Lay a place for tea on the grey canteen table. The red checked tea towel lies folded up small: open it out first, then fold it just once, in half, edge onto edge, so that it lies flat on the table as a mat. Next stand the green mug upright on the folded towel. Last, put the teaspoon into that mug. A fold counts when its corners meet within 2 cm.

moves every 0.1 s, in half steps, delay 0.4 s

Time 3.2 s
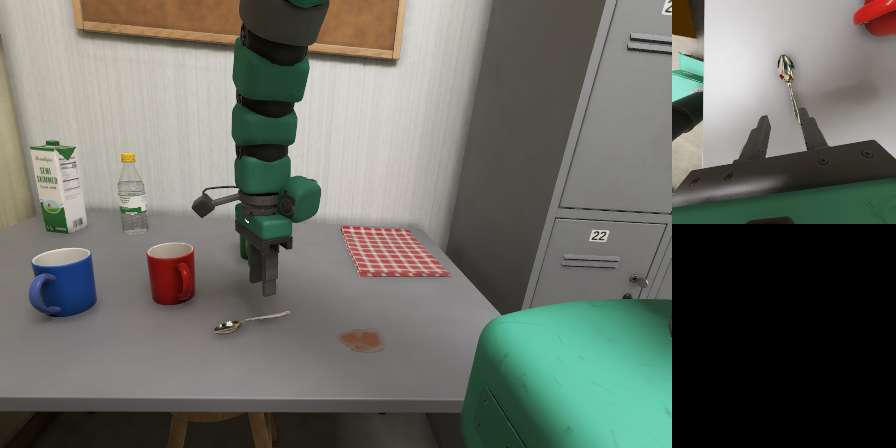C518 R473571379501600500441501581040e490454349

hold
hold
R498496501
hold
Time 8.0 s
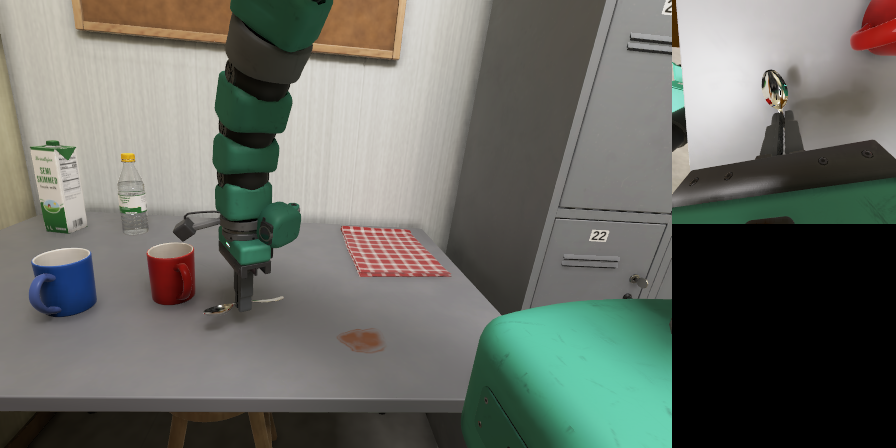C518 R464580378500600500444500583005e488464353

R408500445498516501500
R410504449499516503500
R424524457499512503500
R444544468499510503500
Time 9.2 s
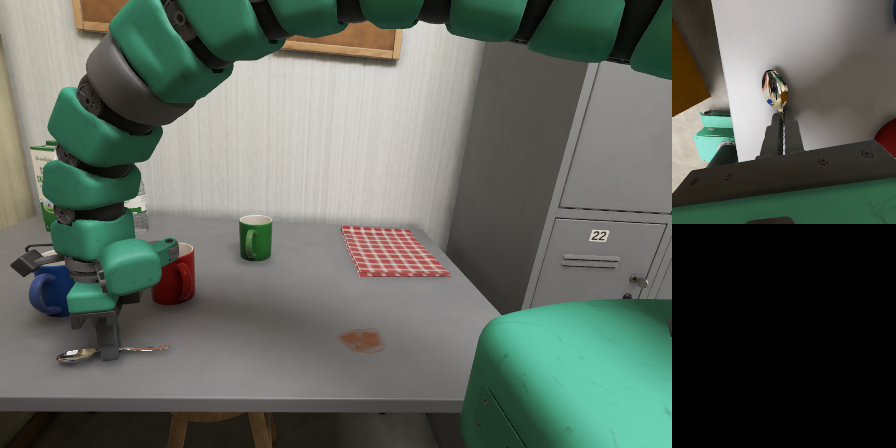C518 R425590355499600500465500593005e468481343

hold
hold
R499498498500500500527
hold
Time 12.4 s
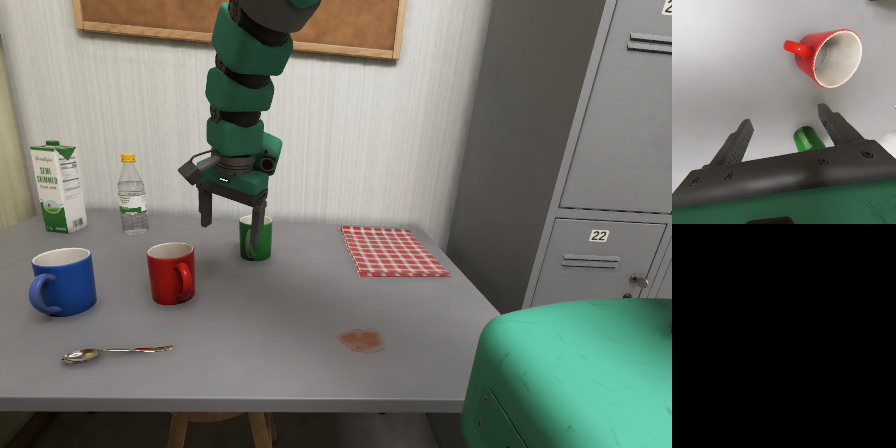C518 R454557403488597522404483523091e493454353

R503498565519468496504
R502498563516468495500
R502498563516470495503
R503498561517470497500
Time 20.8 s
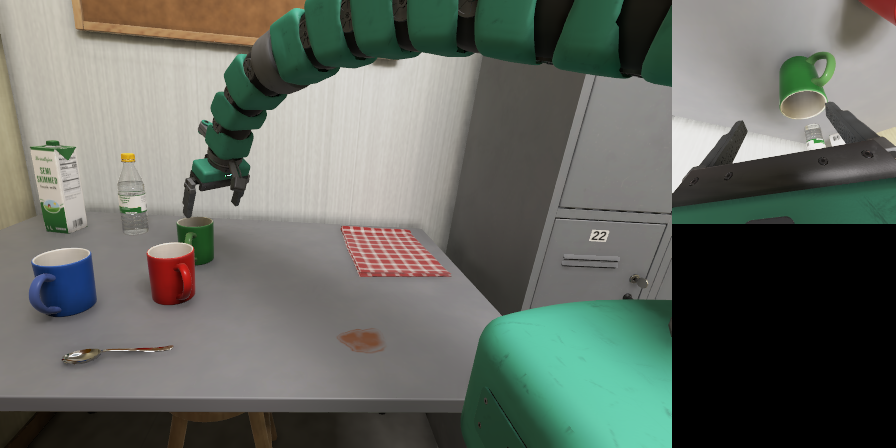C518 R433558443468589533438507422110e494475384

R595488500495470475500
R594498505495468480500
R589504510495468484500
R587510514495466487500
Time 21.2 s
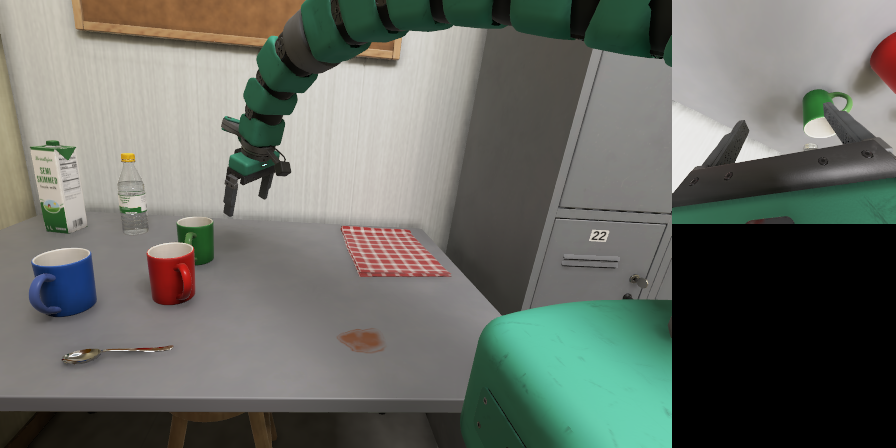C518 R453554443478594526458515411105e504466386

R586518517496464489500
R587522518495464491500
R587522518495466491500
R586522517495466491500
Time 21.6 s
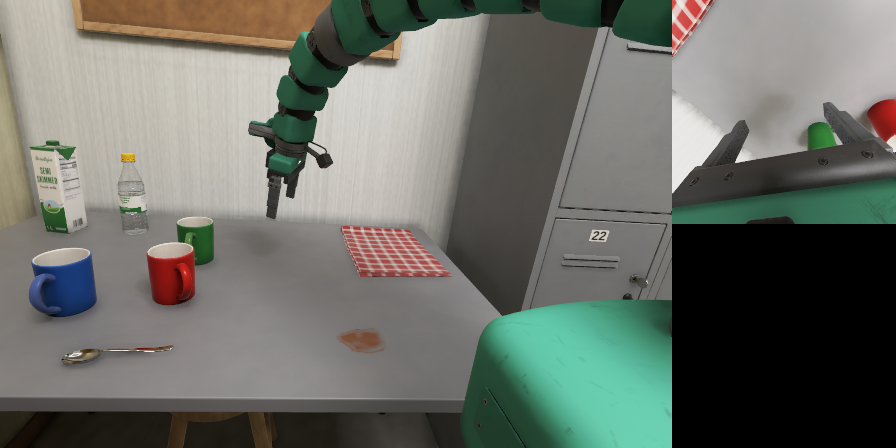C518 R473555445485597519482517403105e514462389

R585522518497464490497
R586522519498466492500
R586522519496466493500
R586522517495466491500
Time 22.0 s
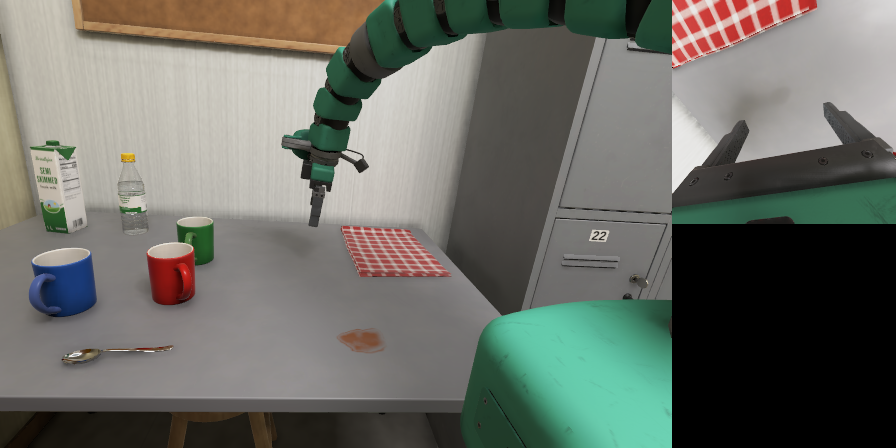C518 R491560449488598513509514401105e527464395

R586524517497466490500
R586522519497464490500
R586522519495464491500
R587522518495466491500
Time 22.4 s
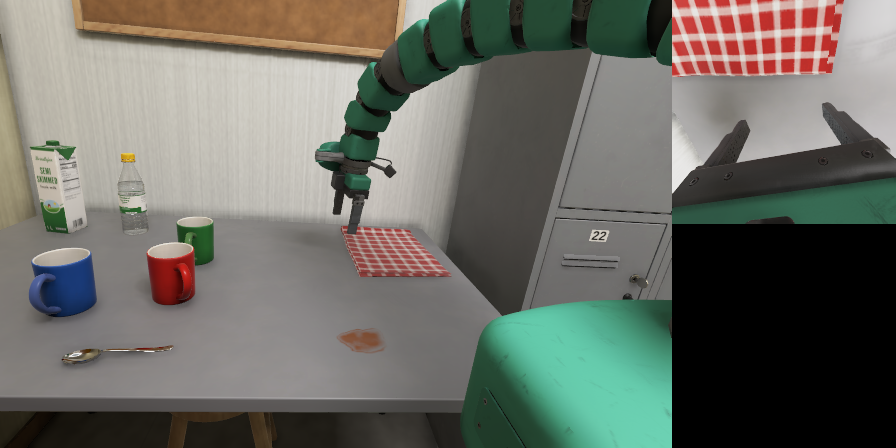C518 R509565453491599507536510407102e540469401

R586520519498466492500
R577518517498470492500
R564516514496476493500
R536506507498486497500
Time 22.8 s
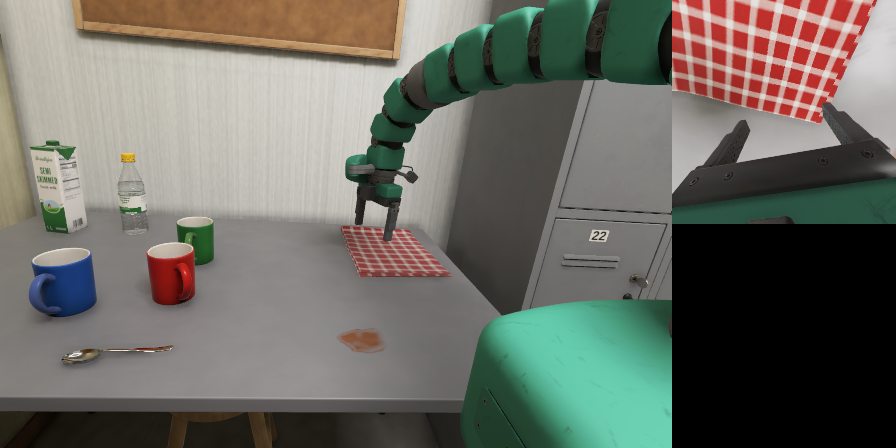C518 R528571458496600502560504420102e553477406

hold
R499496498
hold
hold
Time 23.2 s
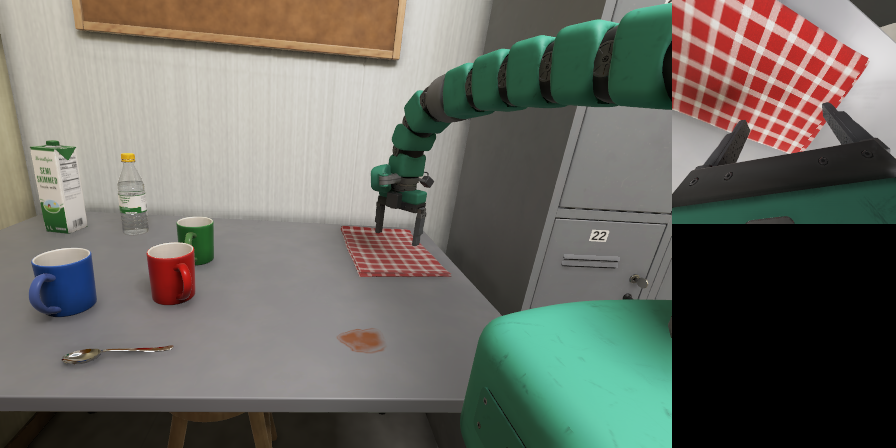C518 R543575462500600500575500434102e563484409

hold
hold
R499498498
hold
hold
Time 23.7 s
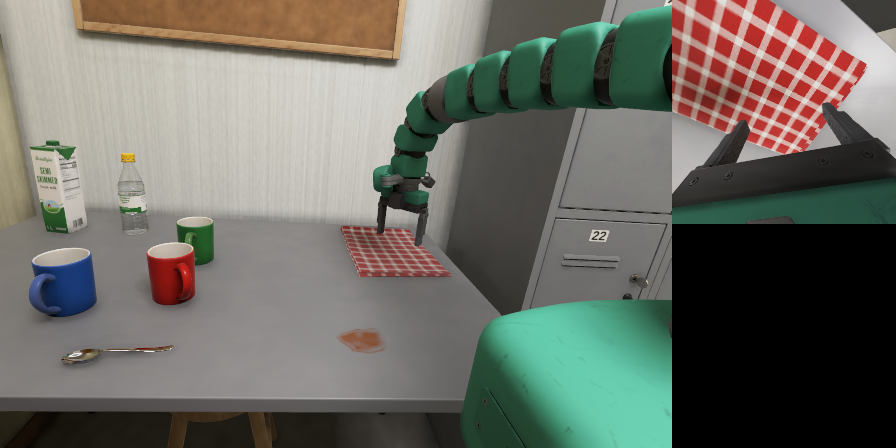C518 R543575462500600500575500434102e564484410

R499500498
R499514498
R500532500
R500540500
R500538500502498499500
R500530500
R500524500
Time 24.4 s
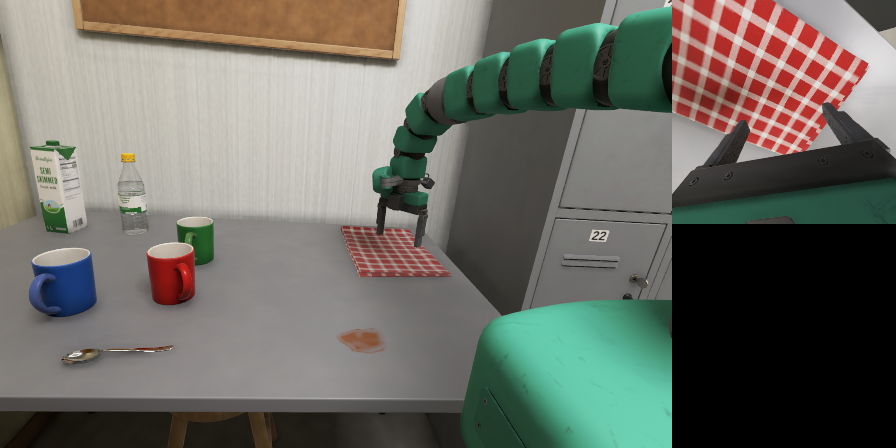C518 R543576462500600500575500434102e564485410

R502516499
R502512499
R501508497
R501506497
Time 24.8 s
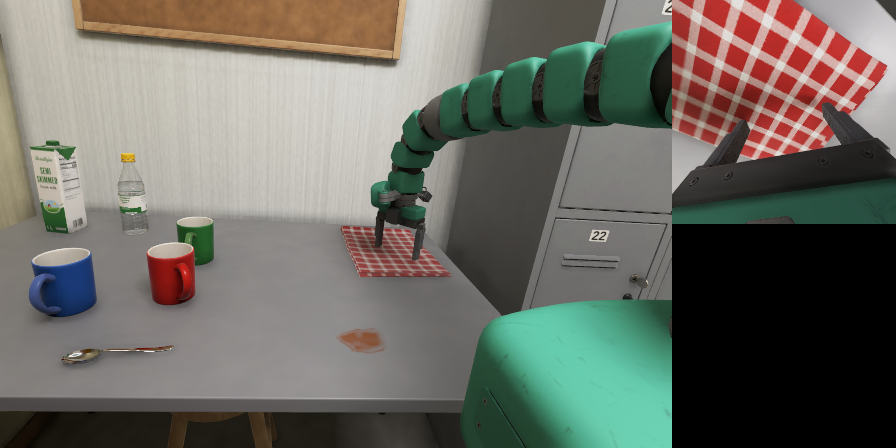C518 R543585462500600500576500435102e563492411

hold
hold
R500498500500500500497
R500498500500500500496
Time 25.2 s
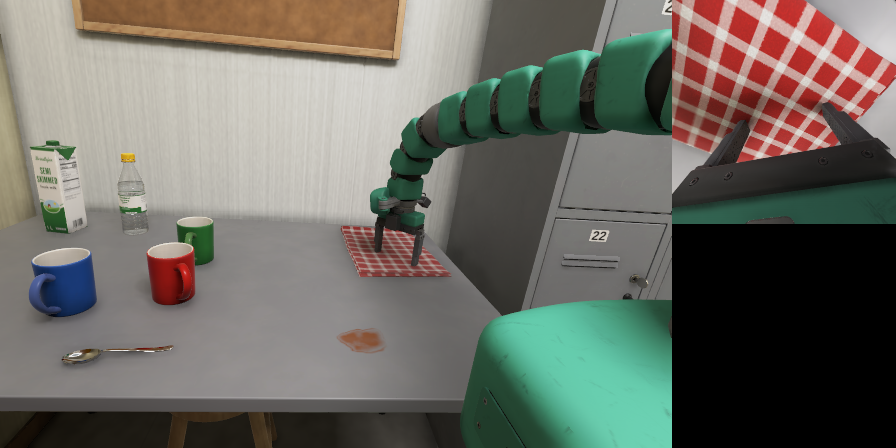C518 R543589462500600500576500435102e563495411

R499498498500500500508
hold
hold
hold
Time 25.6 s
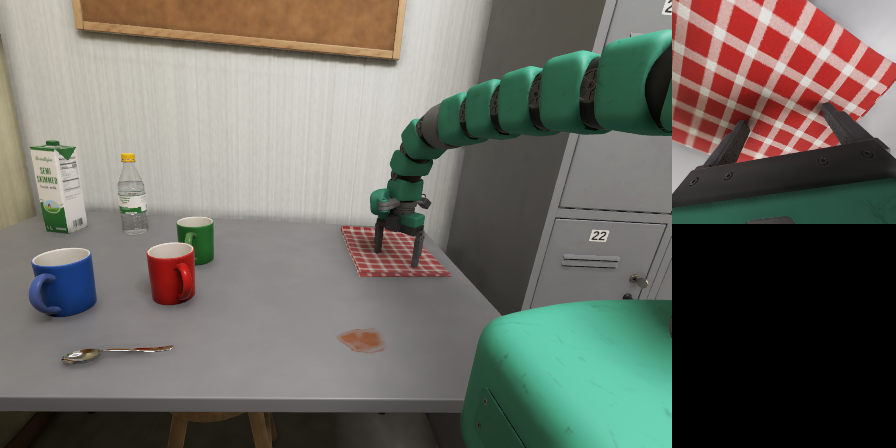C518 R543589462500600500576500435102e563495411

R502500499
hold
R499500498
R499502498
hold
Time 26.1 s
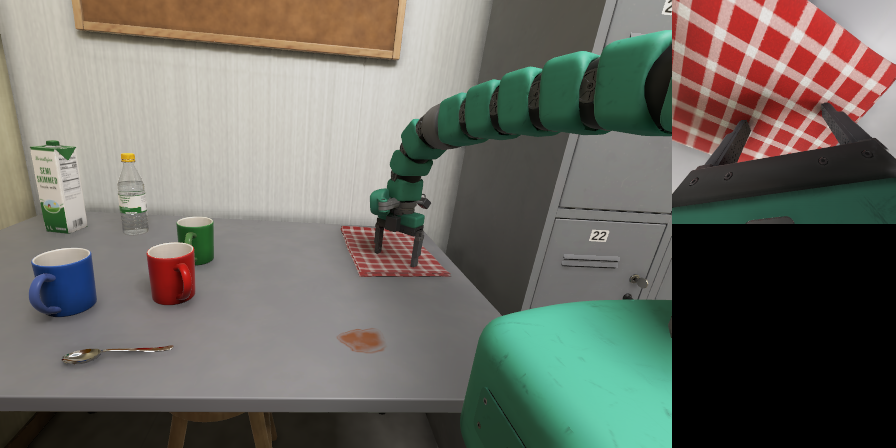C518 R543589462500600500576500435100e563495411

hold
R498502492500502500500
R492502479
R485502462498502501500
R480500447
R474500432
R471502419500502500500
R469500416
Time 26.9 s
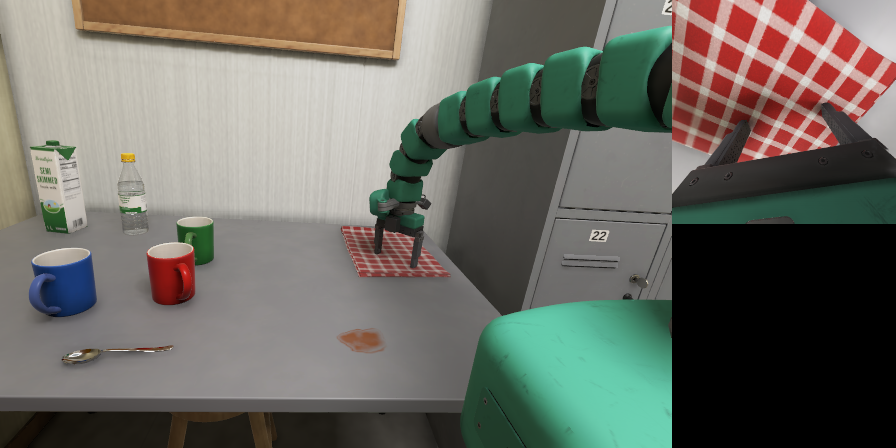C518 R542589460500600501575500434100e562494410

R467500415498502501500
R467500415498502501500
R468500414498502501500
R468500414498502501500
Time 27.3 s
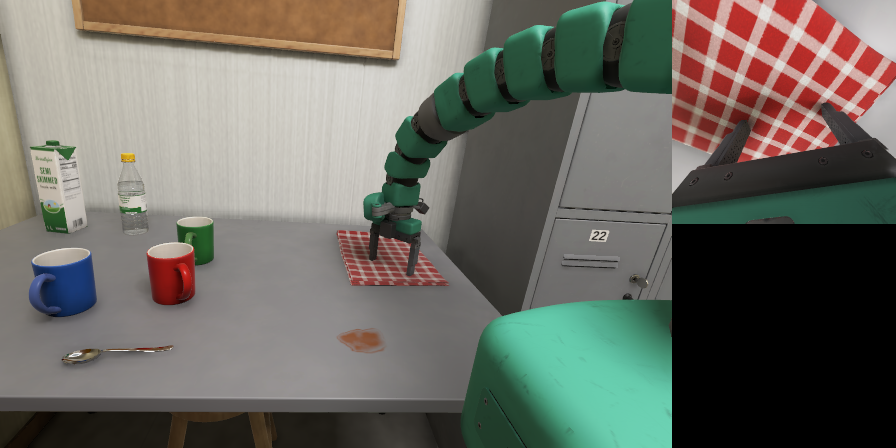C518 R538589447500600501575500433100e557485403

R467500415498502501500
R467500413498502501500
R464500415
R466500414500502500500
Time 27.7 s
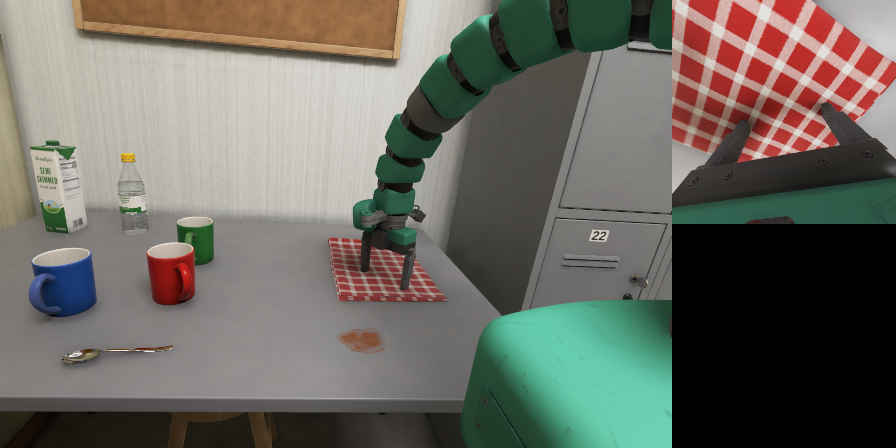C518 R531589429500600500574500432100e548478391

R464500415
R464500415500502500500
R463500413
R465500412
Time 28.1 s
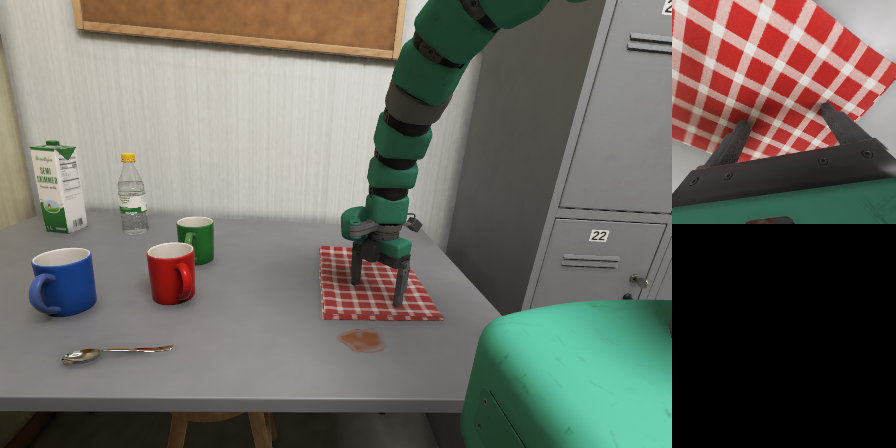C518 R525589411500600500573500431100e531473376

R466502414497502499500
R466502418
R468500426
R475502438500500500500
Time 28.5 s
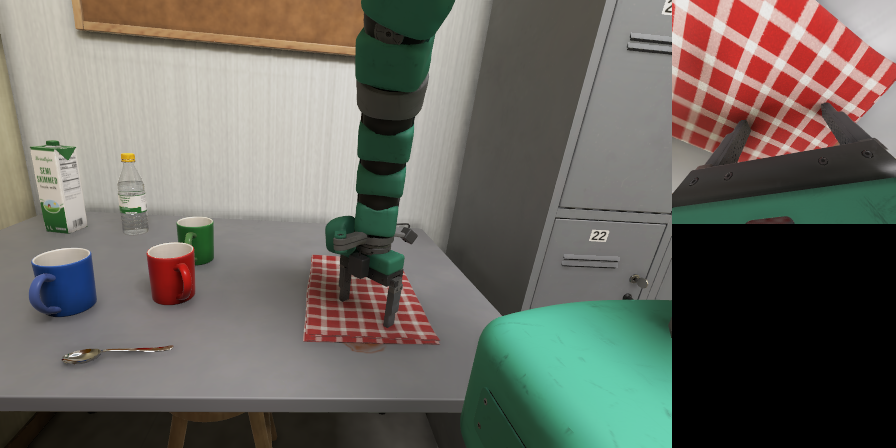C518 R518589393500600501571501430100e513472361

R480502454
R485502467
hold
hold
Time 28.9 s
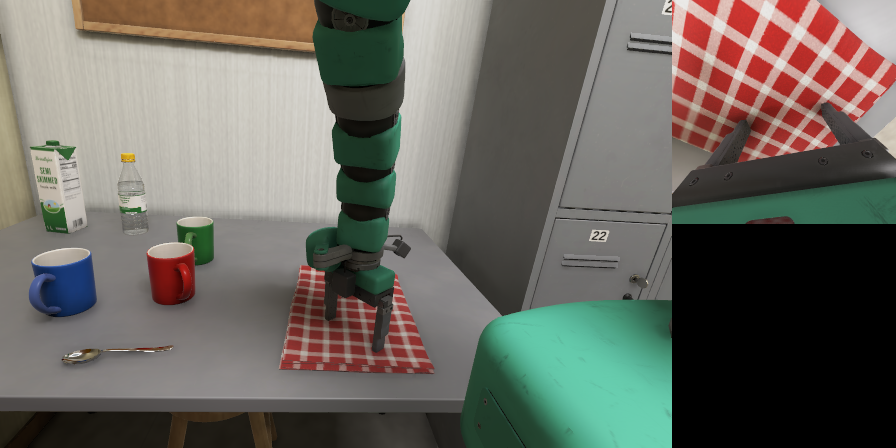C518 R512589377500600500571500429100e501473344

hold
R495470496
R493444492498500501495
R483444482498492501500
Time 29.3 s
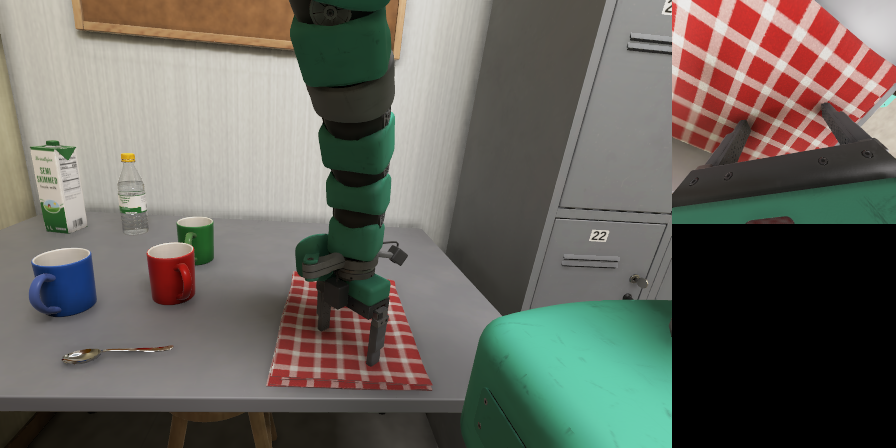C518 R510589370501600501571500429100e497474337

R475462477500480500489
R473478474500472500500
R480488477498468501491
R482492481498466501500
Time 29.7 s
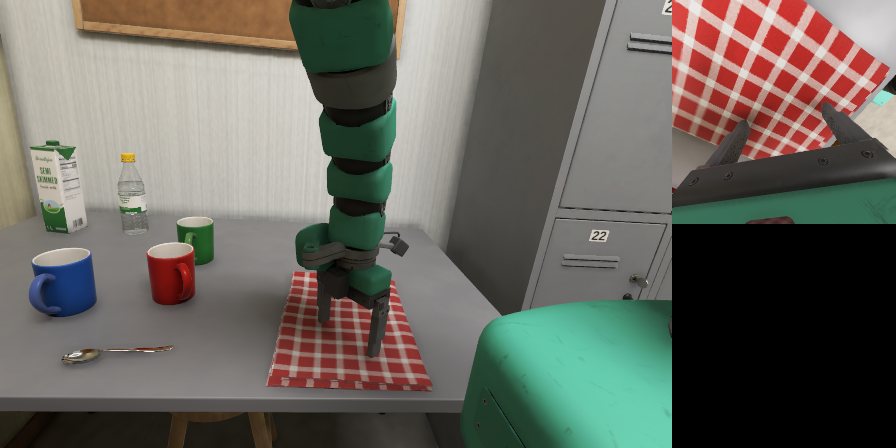C518 R510583370500600500570500429097e497470334

R481494479500466500491
R478494478500468500500
R480494482500472500492e488490488
R488496488499484498500e494496494
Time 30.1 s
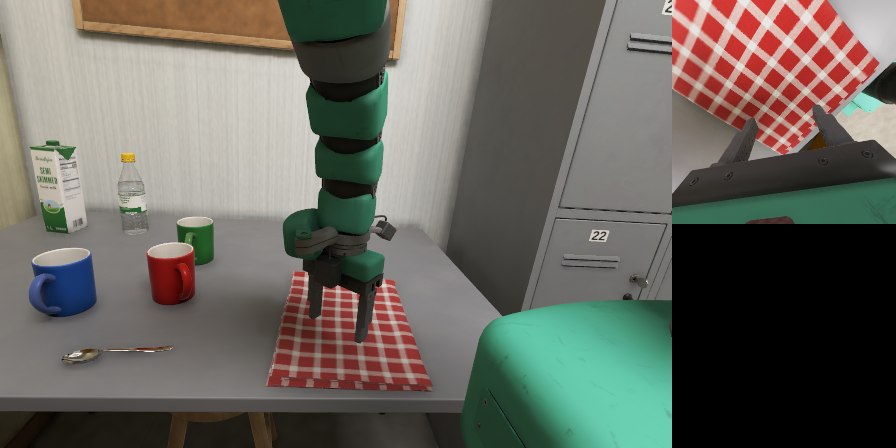C518 R505578365500600500582500443077e495466327

hold
R499498498
hold
hold
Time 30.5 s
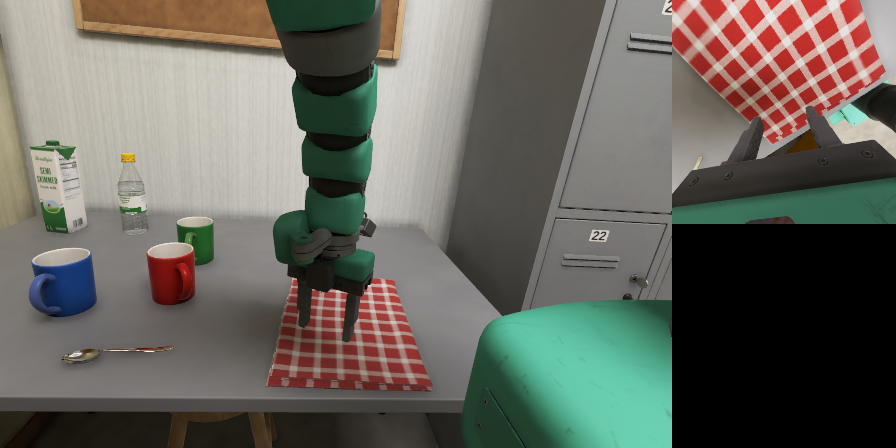C518 R501577361499600500593501464060e492465323

hold
hold
hold
R501498502
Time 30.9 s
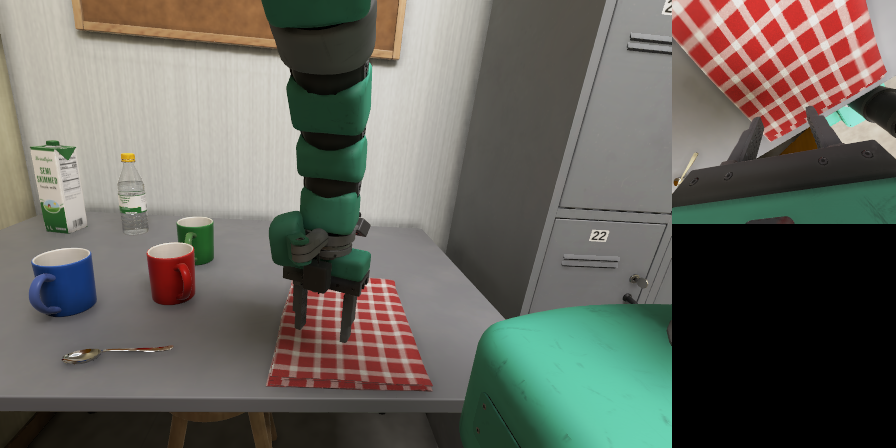C518 R500577360500600500594500466060e492465322

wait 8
R502498499
R503498498
R505496497499500498500
R508494493499500494500e495488507
R514494492498500492500
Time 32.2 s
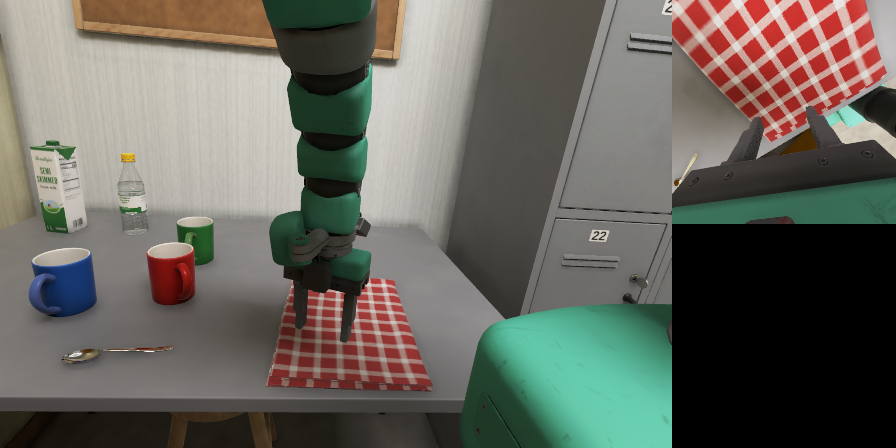C518 R500577361500600500594500466060e492465322

R517494490498498492500
R520492491498498489500
R519490489497498488500
R519490489497496488500
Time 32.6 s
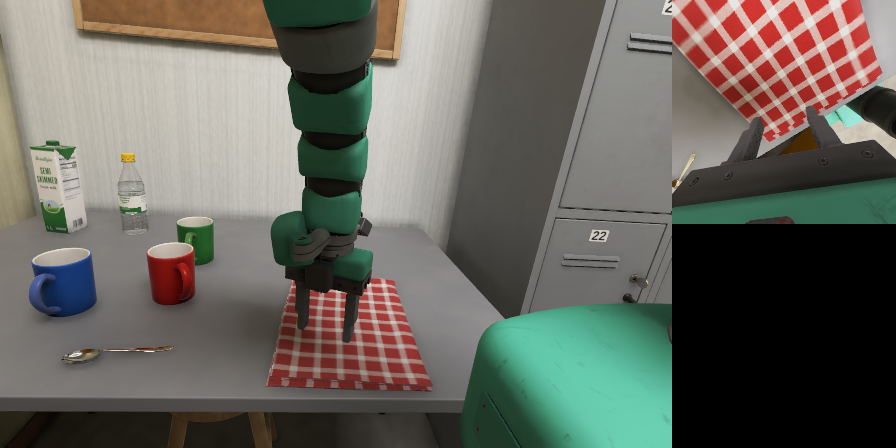C518 R501577360502600499594498466060e492464323

R518488492498494489500
R517488493498494489500
R514490496498492492500
R510492497499490494500
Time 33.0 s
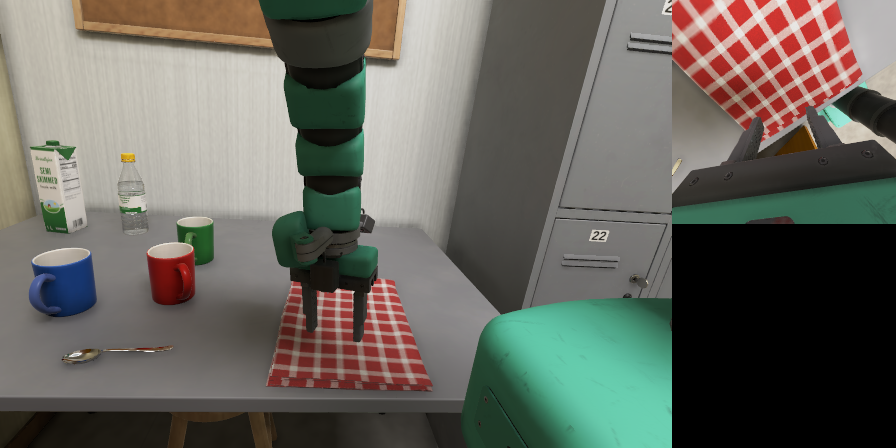C518 R505575358510599497594490468060e491464321

R503494498500488496500
R497496499500486496500
R492498502500486500500
R485502502500484504500
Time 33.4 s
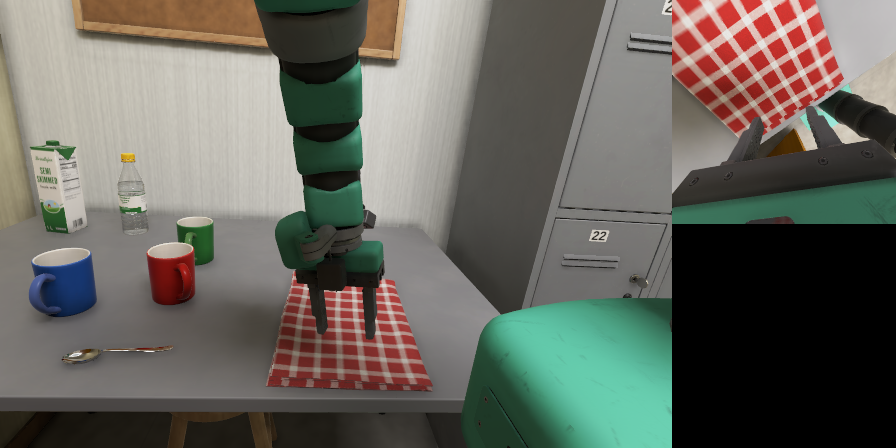C518 R509574356517598497595483473060e491463319

R479504500501484506500
R474506499500486507500
R470508497499488510500
R466508497500488512500
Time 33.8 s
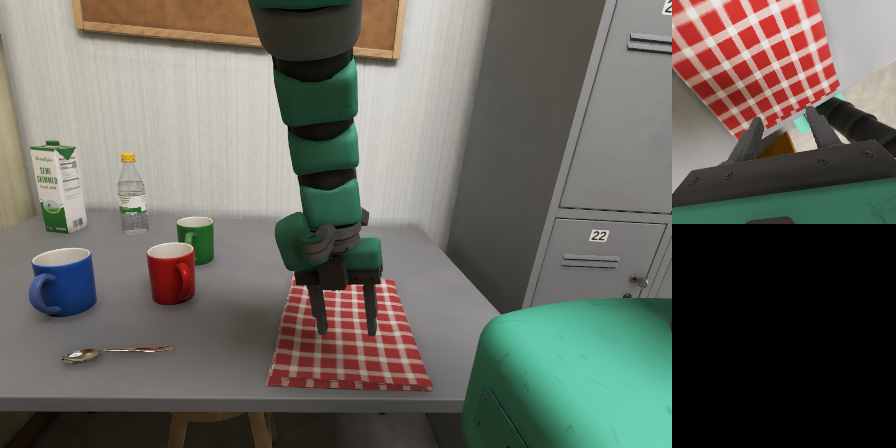C518 R509573356520598498596480482060e490463318

R465508495501488513500
R468506493499488514500
R471504494498488517500
R475504494499490519500
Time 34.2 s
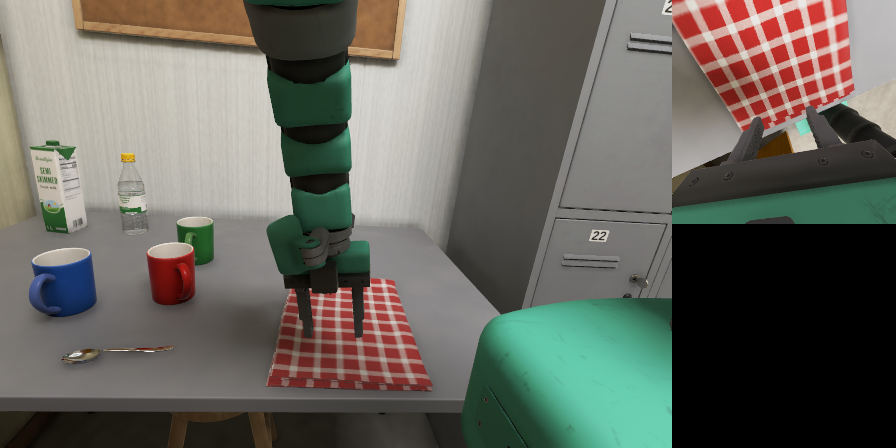C518 R503575357514599500599486492060e489463318

R482504492499490519500
R489502493
R495500496500492516500
hold
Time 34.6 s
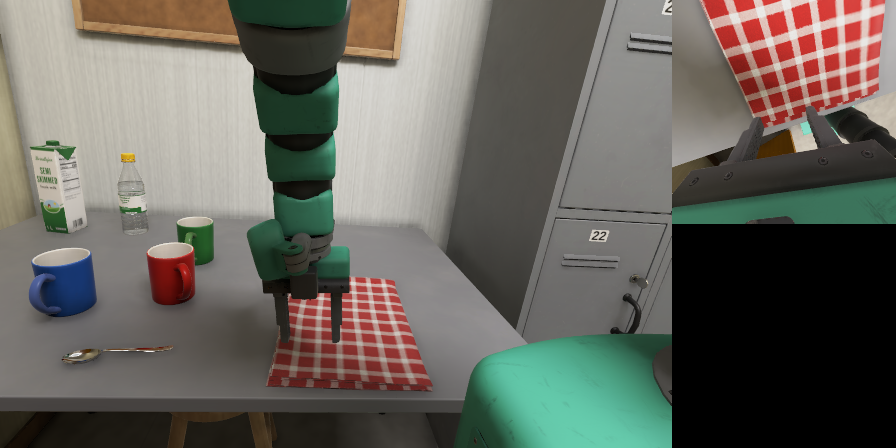C518 R495577356509600500600491499060e490467314

R499502498
hold
hold
R497498499500518488482
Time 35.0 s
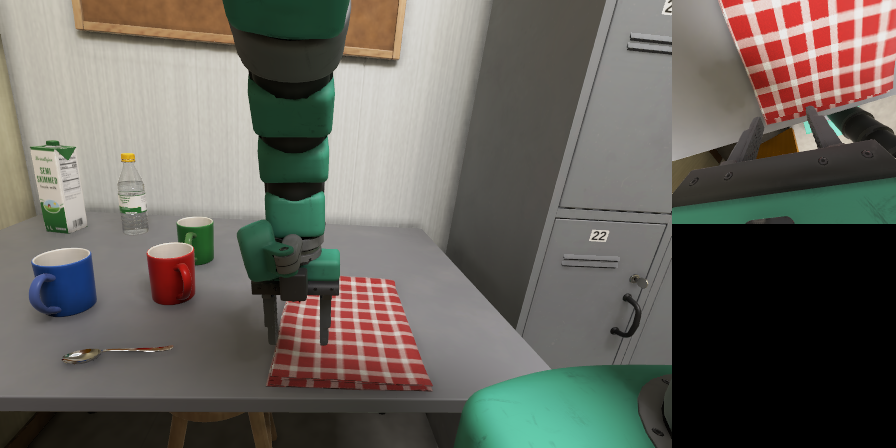C518 R492577355506600499600494501060e490469311

R497498499501534486500e489488520
R497498502503536494500e491482524
R500498500504534500500e496480521
R501500497504532500500e499484519
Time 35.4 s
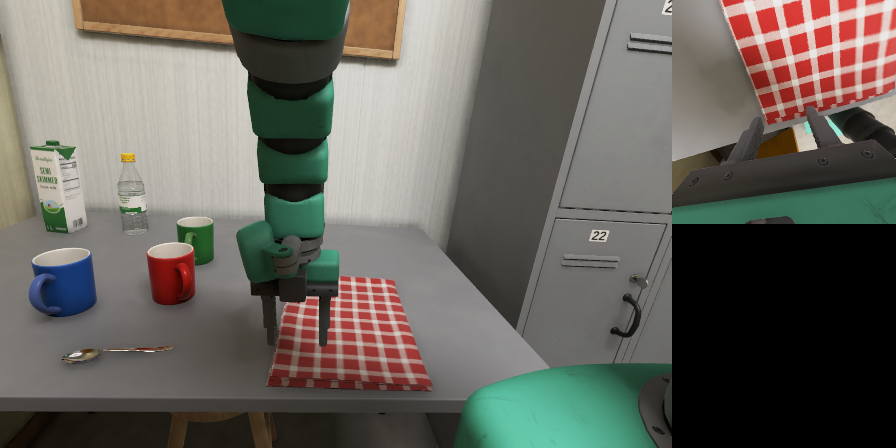C518 R492578354507600499600493499060e490469312

R501500497504532500500
R500498500507550500500
R500496500512578500500
R500496500513598499500
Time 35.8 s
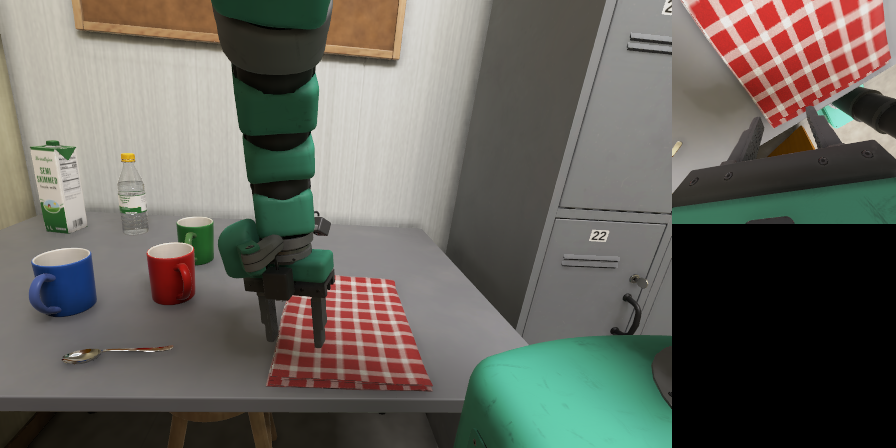C518 R491577354513599498595487472060e488467316

R500498500513604499500
R500498500513604499500
R499496498513604499500
R499496498513604499500
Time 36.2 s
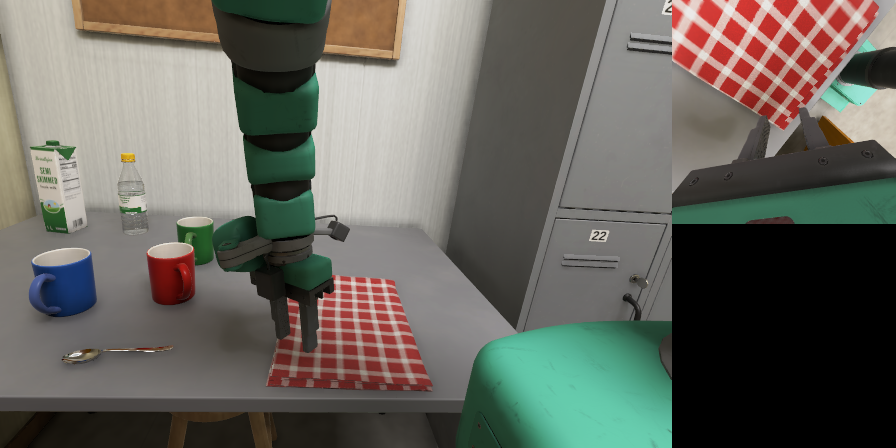C518 R491578354513599498573490432042e487465317

R502498499513604499500
R502498499513604499500
R500498500513604499500
R499498498512604497500
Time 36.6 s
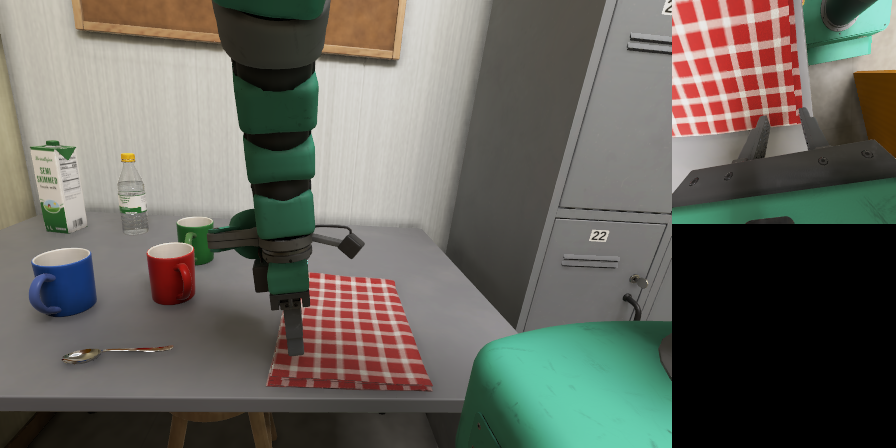C518 R491577354512599498504498400042e487465318

R499498498512604497500
R500498500513604499500
R502498499513604499500
R502498499511578498500
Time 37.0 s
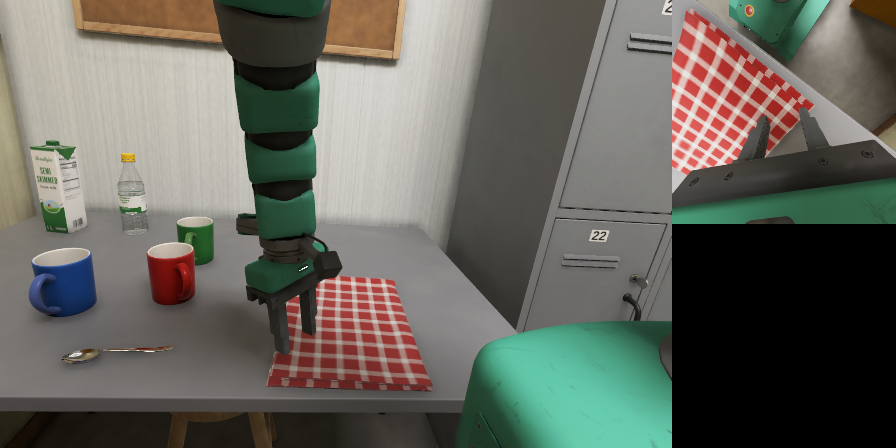C518 R491577355512599499432507427042e487464318

R500498500504534500500
R499498498500508500500
Re512506497
Re511506496
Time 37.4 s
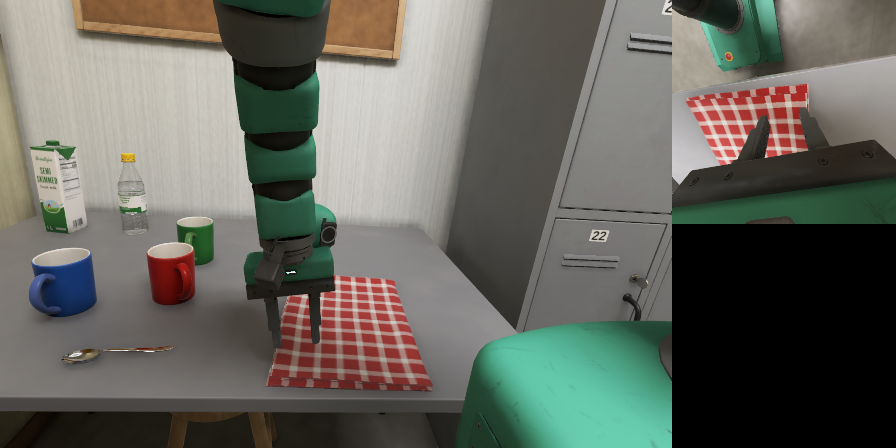C518 R491578354512599499401512494042e487464319

hold
hold
R500500500501498502500
R500516500501496509500
